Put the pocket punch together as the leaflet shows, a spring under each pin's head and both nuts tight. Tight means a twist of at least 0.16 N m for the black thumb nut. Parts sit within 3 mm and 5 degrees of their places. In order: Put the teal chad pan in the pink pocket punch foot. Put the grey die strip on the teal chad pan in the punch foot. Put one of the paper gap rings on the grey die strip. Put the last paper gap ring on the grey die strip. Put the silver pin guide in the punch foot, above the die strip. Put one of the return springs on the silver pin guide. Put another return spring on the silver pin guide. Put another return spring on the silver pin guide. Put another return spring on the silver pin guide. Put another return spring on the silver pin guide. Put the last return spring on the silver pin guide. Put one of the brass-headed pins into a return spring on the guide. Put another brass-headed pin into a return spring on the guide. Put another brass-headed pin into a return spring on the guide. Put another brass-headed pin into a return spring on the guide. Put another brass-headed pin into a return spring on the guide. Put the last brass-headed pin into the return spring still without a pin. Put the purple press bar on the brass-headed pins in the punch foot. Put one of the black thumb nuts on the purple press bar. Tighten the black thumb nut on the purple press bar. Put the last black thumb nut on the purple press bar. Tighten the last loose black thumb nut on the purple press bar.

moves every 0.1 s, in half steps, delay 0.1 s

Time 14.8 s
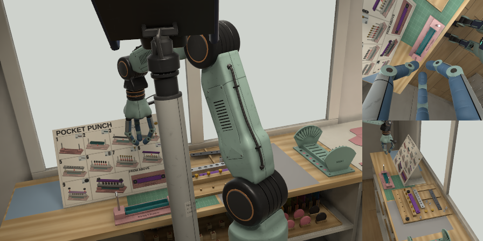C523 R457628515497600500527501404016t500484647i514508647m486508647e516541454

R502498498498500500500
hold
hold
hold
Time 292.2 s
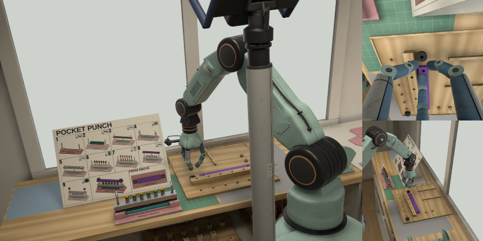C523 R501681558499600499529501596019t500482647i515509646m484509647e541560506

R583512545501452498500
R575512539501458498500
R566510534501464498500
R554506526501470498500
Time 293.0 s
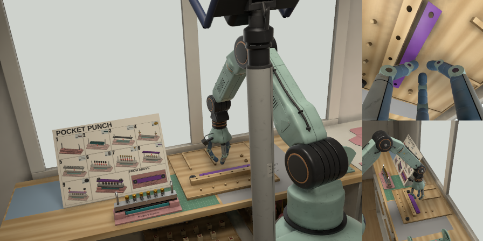C523 R529685572500600500476500597019t500482647i515509646m484509647e553561515

R500500500
hold
hold
R501506498t500489499i510506500m491505499
R502514496t500484499i514508500m486508499
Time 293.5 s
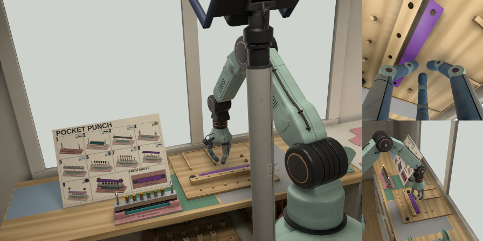C523 R530685572500600500475500597020t500482647i515509646m484509647e553561515

R502522496m488507500
R501524498t500493500
R500520500
R500516500
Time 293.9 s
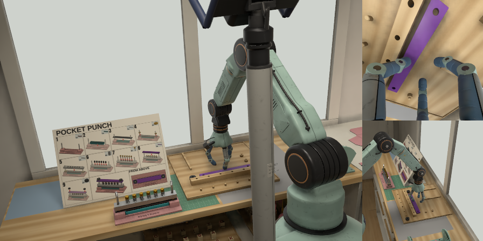C523 R530689572500600500475500597050t500466646i528517646m472517647e553563517

R500510500
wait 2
R500502500
hold
R499504502
R498504504
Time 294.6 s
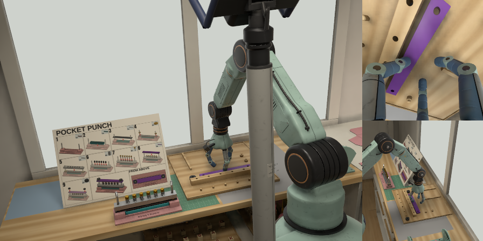C523 R530691572500600500475500597051t500466646i529517646m471517647e552564518

R497504507
R497504512
R497502514
R497502514
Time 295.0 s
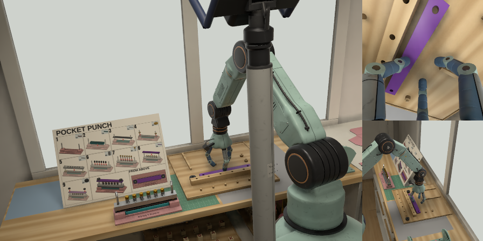C523 R529691573500600499475501597052t500465646i529517646m471517647e552565518

R497504514
R496504516t500502500
R496504516
R497504514
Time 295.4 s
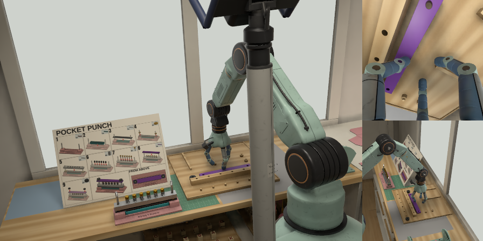C523 R529691576500600499475501597052t500465647i529517646m471517647e552567520

R496504509
hold
Rt500502500
Rt500502501
hold
R499498502500500500500
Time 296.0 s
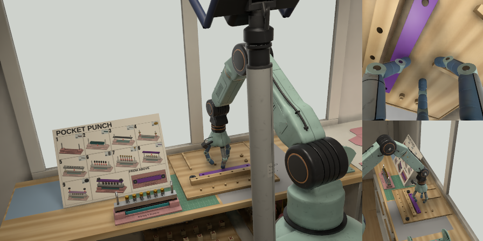C523 R528691577500600499475501597051t500466647i529517646m471517647e552568520

R499492502502500501500
R499490502t500500499
R500492500t500499499
hold
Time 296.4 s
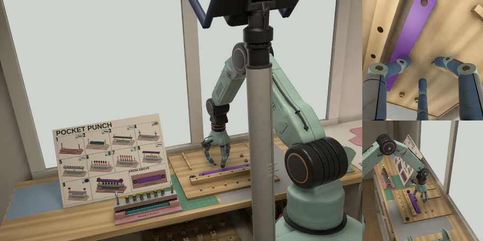C523 R528690578500600500475500597050t500468647i529517646m471517647e552567520

Rt500499500
Rt500499500
R499500497t500488500i511506500m489506500
R499500493t500476500i521512500m479512500
R497502490i519511500m481511500
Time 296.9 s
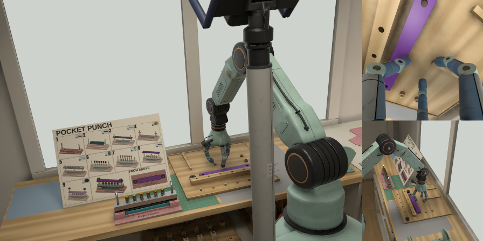C523 R528689577500600500475500597056t500463647i531518646m469518647e552566519

R496504490
R495504491t500496500
hold
hold
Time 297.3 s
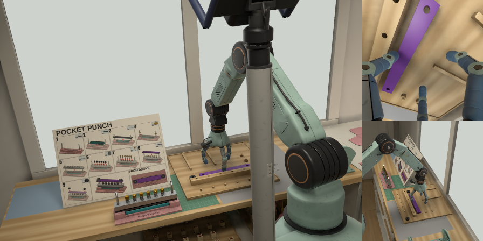C523 R527690575500600500475500597098t500443647i549529646m451529647e551566519

hold
R501502498
R501504498
R501506498
R501506498
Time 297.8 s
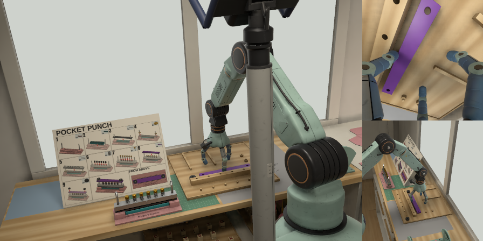C523 R527691575500600500475500597099t500442647i550529646m450529647e551566519

R501504498
R500502500
hold
hold
hold
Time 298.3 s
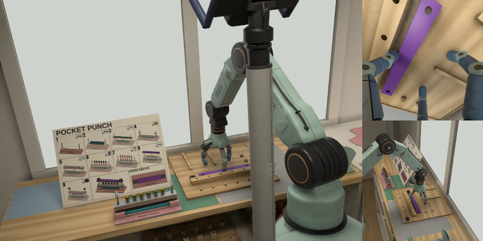C523 R527691575500600500475500597099t500442647i550529646m450529647e551566519

R500502500
hold
R499504502
R498504504
R500504506
